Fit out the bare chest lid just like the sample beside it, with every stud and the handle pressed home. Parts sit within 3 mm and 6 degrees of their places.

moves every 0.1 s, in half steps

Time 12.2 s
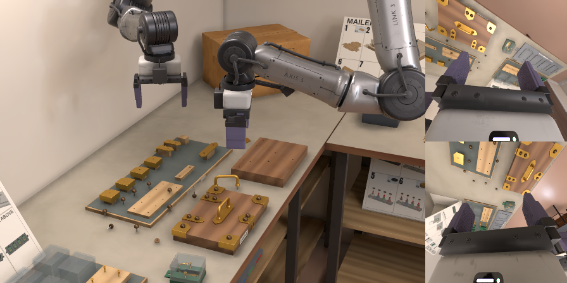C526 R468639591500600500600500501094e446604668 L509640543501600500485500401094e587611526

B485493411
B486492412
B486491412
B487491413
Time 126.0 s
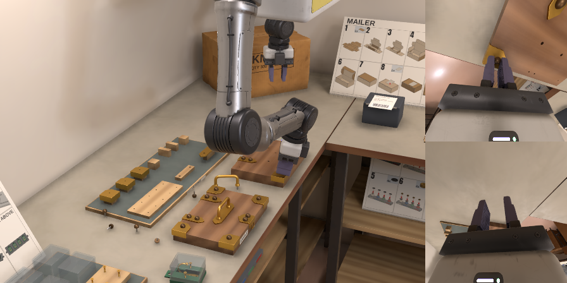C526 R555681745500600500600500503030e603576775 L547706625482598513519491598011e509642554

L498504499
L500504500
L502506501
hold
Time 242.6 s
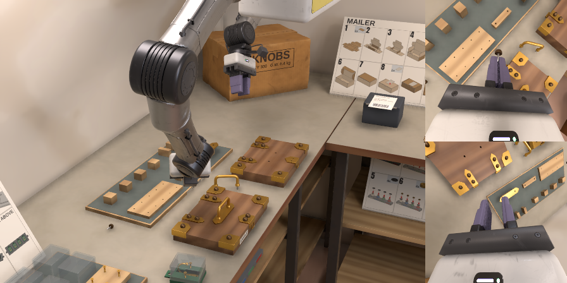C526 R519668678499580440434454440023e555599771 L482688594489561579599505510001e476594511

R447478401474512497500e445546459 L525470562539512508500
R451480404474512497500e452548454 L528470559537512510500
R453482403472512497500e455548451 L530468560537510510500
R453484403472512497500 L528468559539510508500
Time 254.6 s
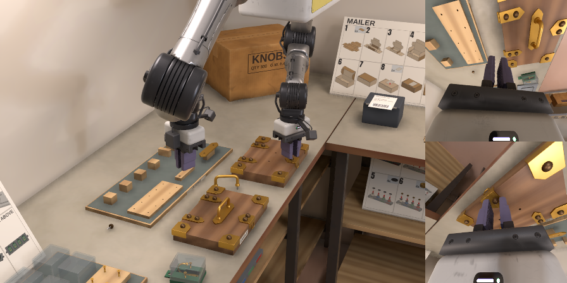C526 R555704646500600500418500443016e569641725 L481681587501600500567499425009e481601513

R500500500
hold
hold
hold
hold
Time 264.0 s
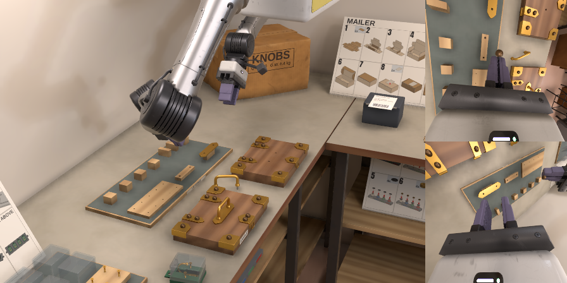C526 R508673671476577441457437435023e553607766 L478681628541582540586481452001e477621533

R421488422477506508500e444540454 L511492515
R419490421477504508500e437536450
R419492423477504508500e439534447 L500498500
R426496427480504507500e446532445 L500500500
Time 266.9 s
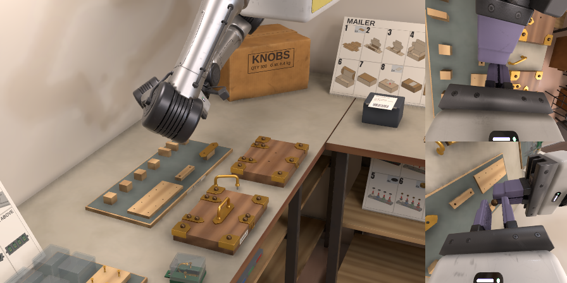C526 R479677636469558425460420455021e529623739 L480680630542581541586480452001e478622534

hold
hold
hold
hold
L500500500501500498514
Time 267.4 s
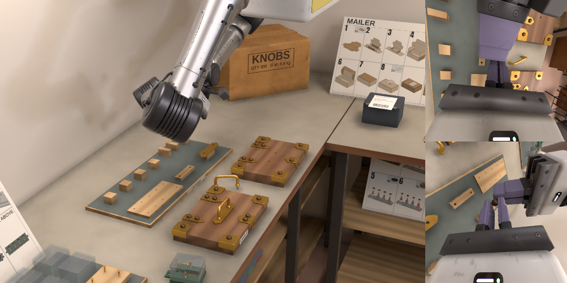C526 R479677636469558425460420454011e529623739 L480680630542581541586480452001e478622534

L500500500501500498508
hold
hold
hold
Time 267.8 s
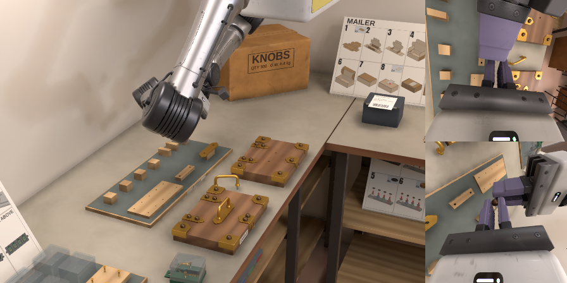C526 R479677636469558425461420455011e529623739 L480680630542581541585480452009e478622534

hold
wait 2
L499494498
L493488494499500502500
R503498505 L485484486499504504500
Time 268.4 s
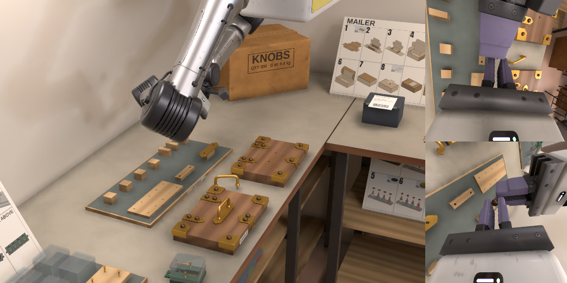C526 R479677636469558425460420455011e529623739 L479679629542581541585480452009e477622533

R508496510501502498500 L477482477498510508500
R523496516503508495500 L472490466494522515500
R541502519507514489500 L470500457490532522500
R559514518511522482500 L467508452489536528500
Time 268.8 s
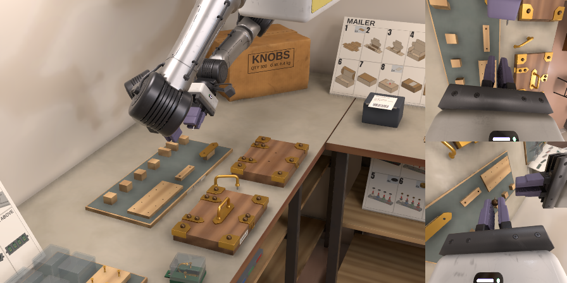C526 R486677639467563429453424455011e537626741 L472677622537588530578488438009e473617531

R572522517514530477500e598544488 L465508452488538530500
R579528514517534475500 L465508452488540530500
R581530515519534476500 L465510452488542530500
R583532515519534474500 L463510453488540530500
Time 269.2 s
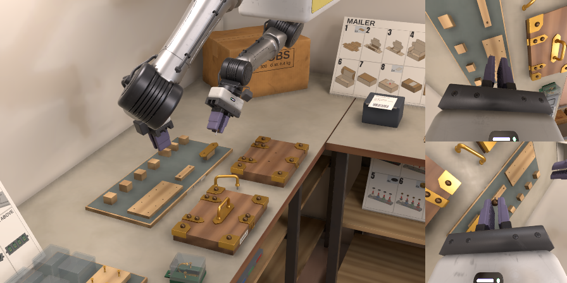C526 R502683643465577447430440461011e558635737 L465679611522597513557498418009e468611528

R581532515517534474500 L463510453488540530500
R581532515517532474500e575516472 L464508455489538528500
R583530514519532474500e569512473 L467506460489534526500
R583528514519534474500e567508472 L475504469492526521500
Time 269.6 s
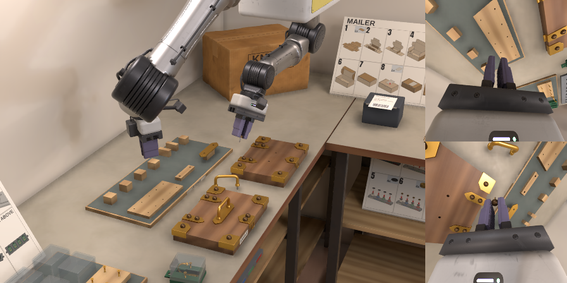C526 R520689646470589466412460474011e575638731 L457681603504600501534500406009e466607526

R585526514517534474500e565506472 L483502479495518513500
R583526514517532475500e563504471
R583526514519532476500e560502468 L498500499499502502500
R588526513519532474500e558498470
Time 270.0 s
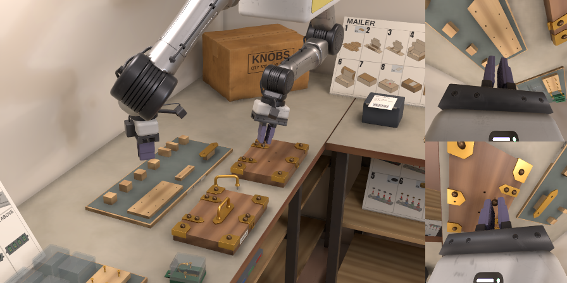C526 R538695649481597484402480493011e589639725 L456681601500600500529500404009e466605525

R590526511517532474500e557496472
R584526512517532475500e553494472
R574524511516530477500e554492469
R556518508513522483500e550492468
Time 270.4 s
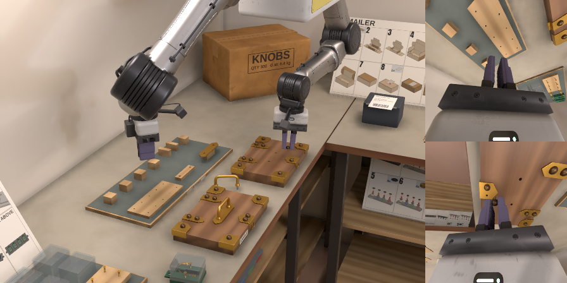C526 R555700651497600498401497514011e601638719 L456681601500600500529500404009e466605525

R534510505507512489500e537494477
R515504504503506495500
R504502501 L498500501
R500502500
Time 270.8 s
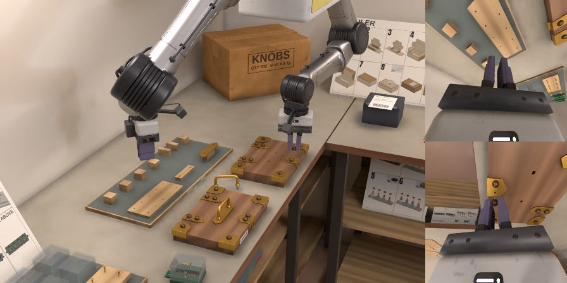C526 R558701652500600500402500518011e606637716 L456681601500600500529500404009e466605525

hold
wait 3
R500502500
R500506500503500497500
R500510500505500495500
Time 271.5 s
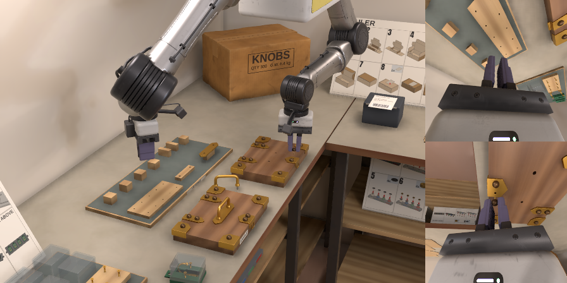C526 R558702652501600501402501518011e605637715 L456681601501600500529500404009e466605525

R499512498503500495500
R501514498
R500514500
R500510500
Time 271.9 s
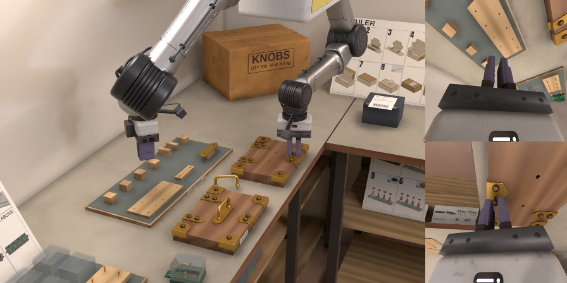C526 R558704651503600502402503518011e604638714 L456681601500600500529500404009e466605525

R500504500502500501500
R500502500
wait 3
R499502502
hold
hold
R499504502
hold
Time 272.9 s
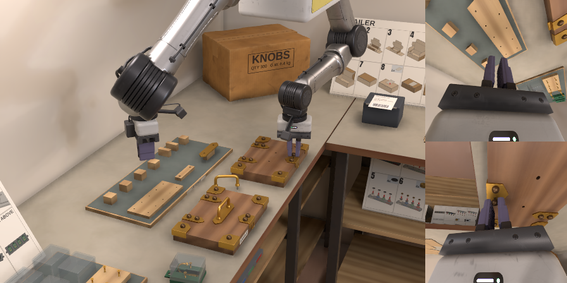C526 R558705651503600503402503518011e604638713 L456681601501600500529500404009e466605525

R499506502
R499508502
R499508502
hold
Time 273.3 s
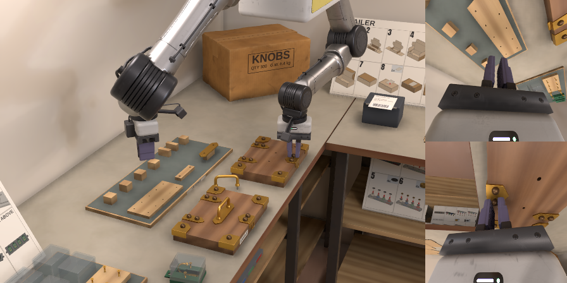C526 R558706651503600503402503518011e604638713 L456681601500600500529500404009e466605525

hold
R499504502
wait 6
R499506502
hold
R499506502500500500514
R499506502500500500505
hold
R499506502
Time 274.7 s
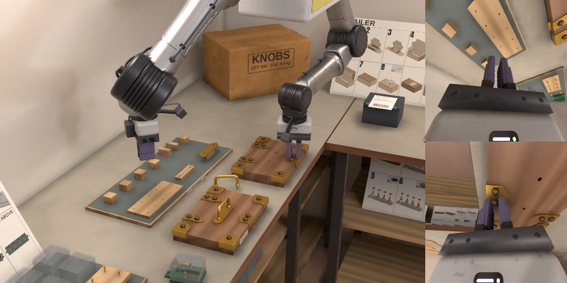C526 R558707652503600503402503518018e604638713 L456681601500600500529500404009e466605525

hold
hold
hold
R500498500
R502494501
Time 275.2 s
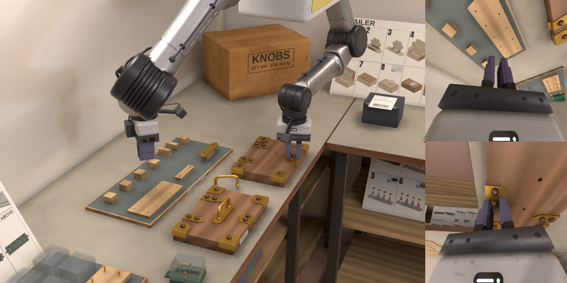C526 R558707652503600503402503518016e604639713 L456681601500600500529500404009e466605525

R502488501498500501500
R501486498497500505500
R500488500497500505500
R500492500497500503500
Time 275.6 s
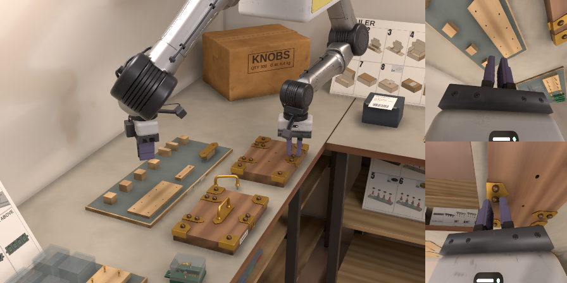C526 R558704652501600501402500518016e606638714 L456681601500600500529500404009e466605525

hold
R498498499
R501500498500500500484
R500500500
R500500500
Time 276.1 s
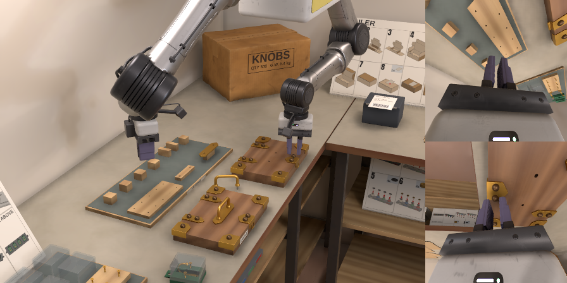C526 R558704652500600500402500518016e606637715 L456681601500600500529500404009e466605525

hold
hold
hold
hold
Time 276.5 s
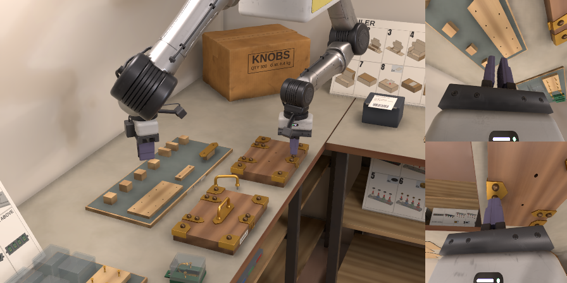C526 R558704652500600500402500518000e606637715 L456681601500600500529500404009e466605525

R500504500
R500508500
R498512499e491504502
R498518499
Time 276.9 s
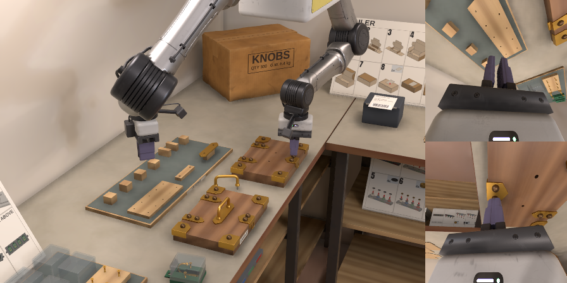C526 R558704651500600500402500518000e605638715 L456681601501600500529500404009e466605525

R498520499
R500516500
R500516500
hold
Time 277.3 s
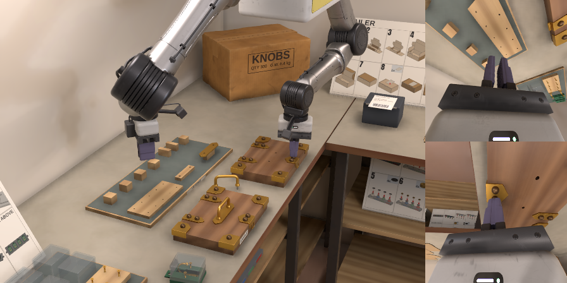C526 R558705651500600500402500518000e605638715 L456681601501600500529500404009e466605525

hold
hold
hold
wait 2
R499510502
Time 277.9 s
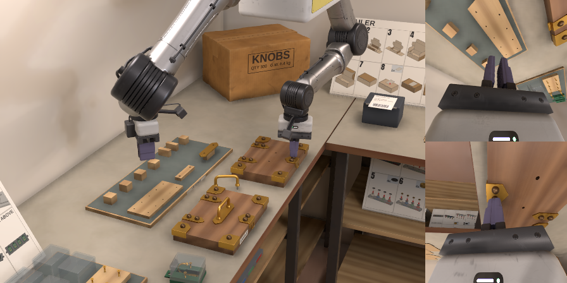C526 R558705651500600499402500518000e605638715 L456681601501600500529500404009e466605525

R499500502
R498482501502496501500
R493466502500490500538
R482468504500474500500e475502518
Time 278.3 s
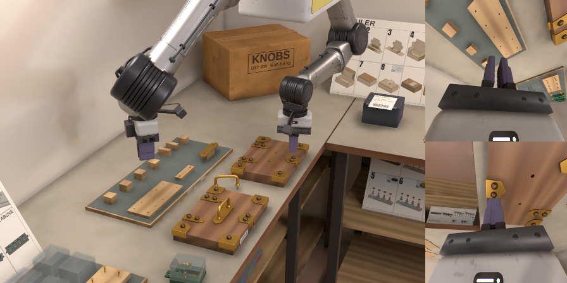C526 R557701652500600500401500513000e605638716 L456681601501600500529500404009e466605525

R467480506502456501500e453510523
R452490508502442501500e438514525
R448496507500436500500e429514525
R448500509500432500500e423510527
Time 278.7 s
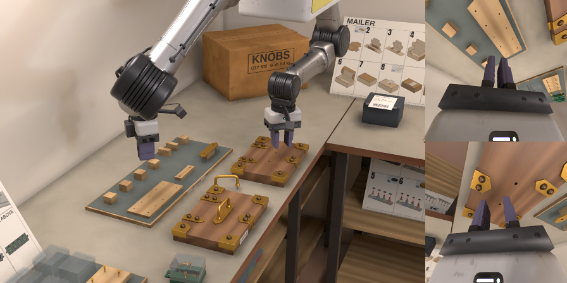C526 R547699653499600500405499470033e593640721 L456681601500600500529500404009e466605525

R446500509501432498500e421506525
R446500511501432498500e419502524
R446502511500430500500e421500525
R447502511500430500500e421496525
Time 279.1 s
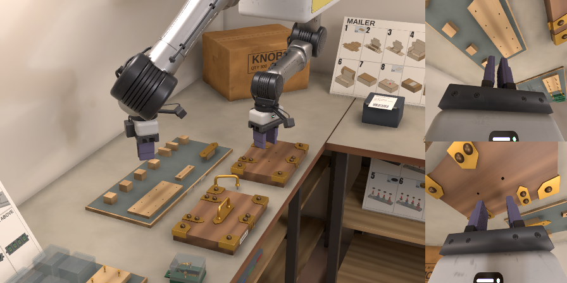C526 R536699656499600501432500426038e576641726 L456681601500600500529500404009e466605525

R450500510500432500500e422492523
R448498509500432500500e422486521
R446498509500432500500e421484519
R446498509501432498500
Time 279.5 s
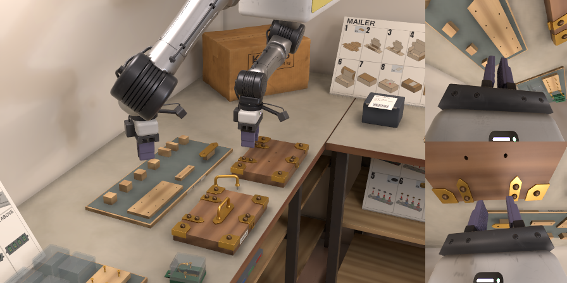C526 R525699658499600501477500403038e559638731 L456681601500600500529500404009e466605525

R448500509501432498500
R450500510500430500500
R450502510500430500500e426470514
R448500509500432500500e423468511
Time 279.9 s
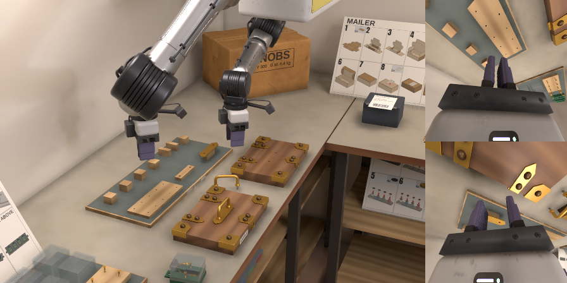C526 R514699660499600500528501404038e543633734 L456681601500600500529500404009e466605525

R446500511500432500500
R447500511500430500500
R449502512501432498500
R450500508501434498500
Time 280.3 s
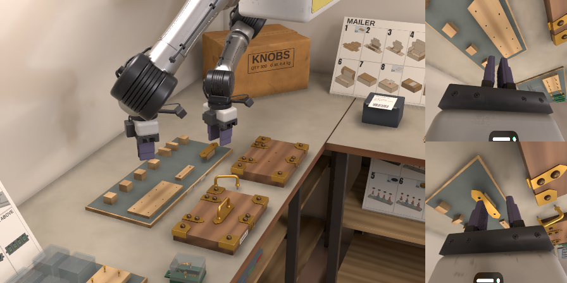C526 R503699662500600500571500429038e529626735 L456681601500600500529500404009e466605525

R455498507500440500500e443464497
R468498504500456500500e457472499
R481500503500472500500e475482500
R491502502500486500500
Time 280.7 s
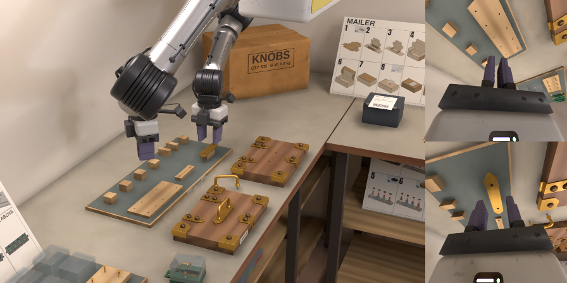C526 R497699663499600500588501453038e520620734 L456681601500600500529500404009e466605525

hold
hold
R500498500
hold
hold
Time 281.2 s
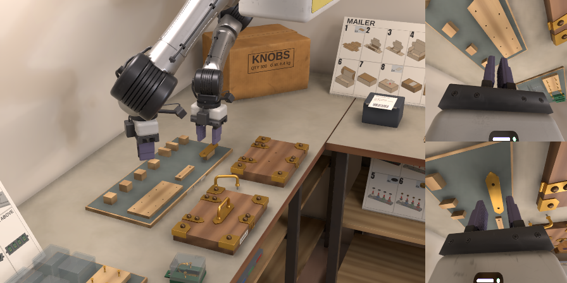C526 R496699663499600500589501454038e519620734 L456681601500600500529500404009e466605525

hold
R500506500
R498512499
R499520498
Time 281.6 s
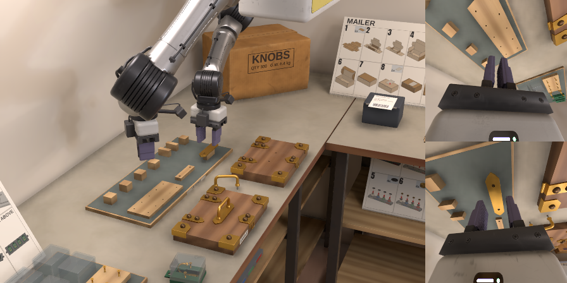C526 R496701663499600500588501453038e519620734 L456681601500600500529500404009e466605525

R499526498
R500526500
R498520499
R500514500
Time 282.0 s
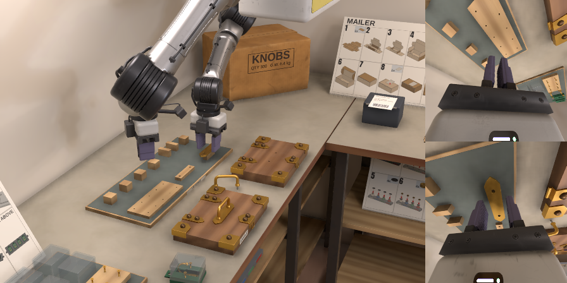C526 R496706663499600500589501453038e520622732 L456681601500600500529500404009e466605525

R500508500
R500504500
hold
hold
R500500500500500500478
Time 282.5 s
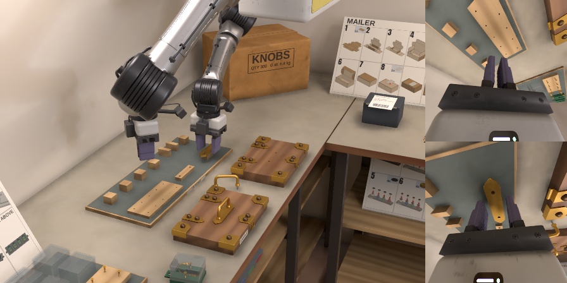C526 R496706663499600500589501454038e520623731 L456681601500600500529500404009e466605525

hold
hold
hold
hold
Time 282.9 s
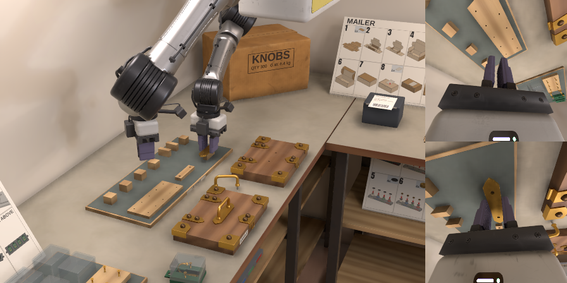C526 R496706663499600500589501454024e520623731 L456681601500600500529500404009e466605525

hold
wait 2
R504494501500500500490
R511486499
R528480495
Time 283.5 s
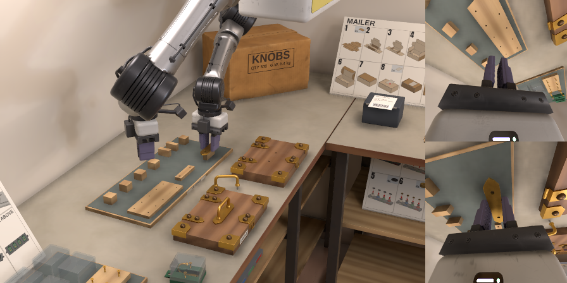C526 R497705663499600500589501453023e521623732 L456681601500600500529500404009e466605525

R551480488500498500500
R577486483e523510508
R596490480501496498500
R603492477
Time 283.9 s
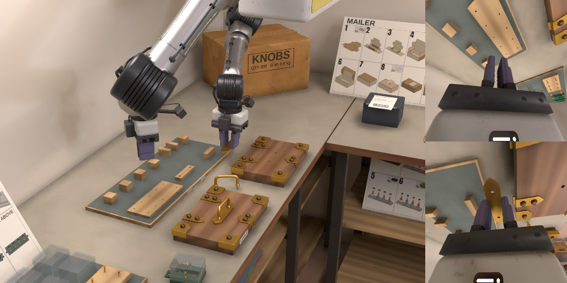C526 R514702659500600500590500455023e526625734 L456681601501600500529500404009e466605525

R605492478
R603490479500498500500
R596490480500496500500e539522494
R583500482e532520490
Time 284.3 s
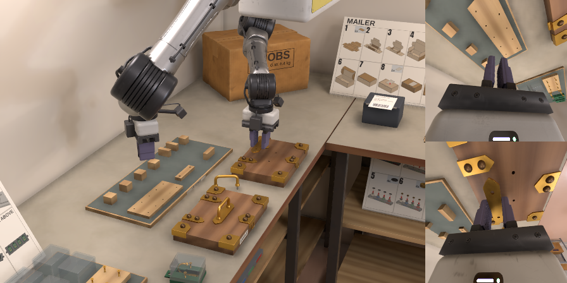C526 R535700655499600500590501457023e535630733 L456681601501600500529500404009e466605525

R561510487501498498500
R537514493
R518512496
R504506499
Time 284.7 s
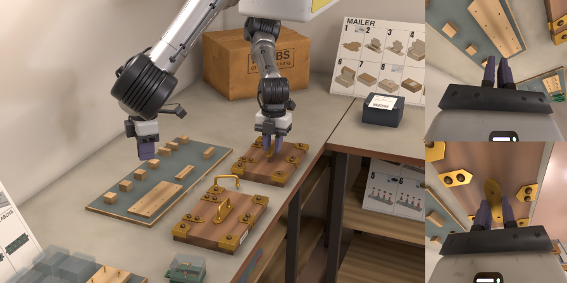C526 R543702653500600500591500458023e539633731 L456681601501600500529500404009e466605525

R500502500
hold
hold
R500500500
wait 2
R500504500
R502510501498500499500
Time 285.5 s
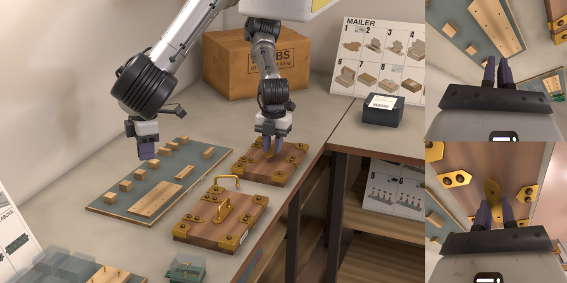C526 R543703653500600500591500458023e540633731 L456681601500600500529500404009e466605525

R502516499
R501520498498500501500
R501518498
R500514500
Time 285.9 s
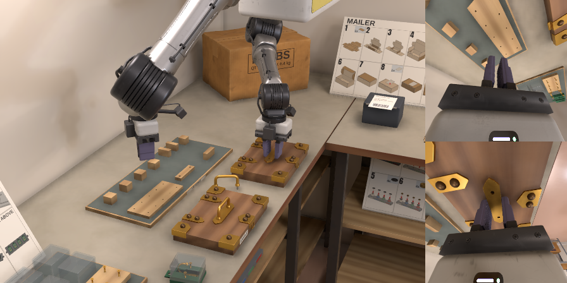C526 R543707653500600499591500458023e541634731 L456681601500600500529500404009e466605525

R500508500
R498504499500500500514
R500502500500500500509
hold
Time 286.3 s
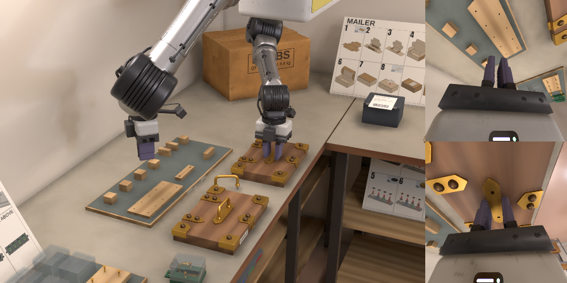C526 R543708653500600499591500458024e541634730 L456681601500600500529500404009e466605525

R500500500
hold
hold
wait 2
R499494502 L504500486
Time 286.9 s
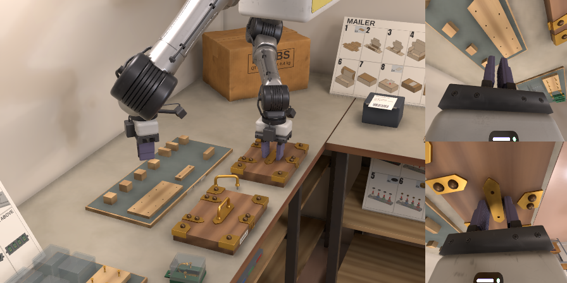C526 R543708653500600499591500458032e541634730 L456681601500600500529500404009e466605525

R500486500500502500540 L509500467
R495476495500512500540 L512502437
R489472487500526500540 L516502415
R481480478500544500540e516512488 L516502407
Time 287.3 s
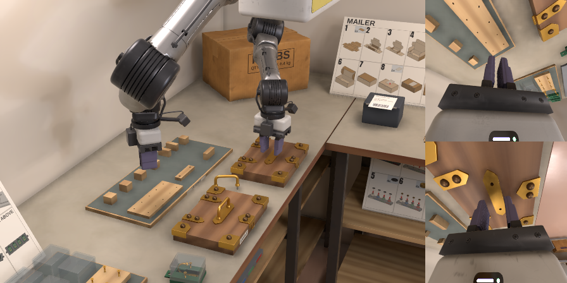C526 R541703652500600499584500446037e542634731 L459681586500600500529500404009e467596517

R475490471500560500540e523520477 L517502411
R469494469500568500540e529524468 L513500433
R467494467500570500500e532524465 L510498455
R467496469500570500500e531524461 L505500481
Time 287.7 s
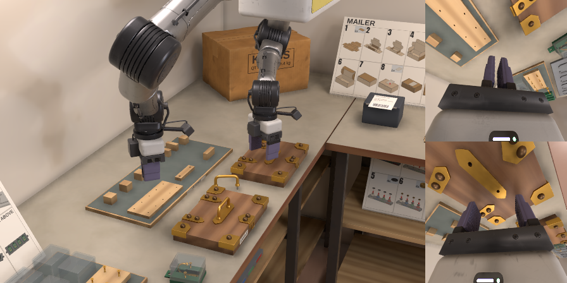C526 R535701645500600499548499412073e548639725 L461681574500600500529500404009e469584511

R469496467500570500500e532522459
R469494467500570500500e531520454
R469494467500570500500e529520454 L500500500
R469494469502570501500e527518451
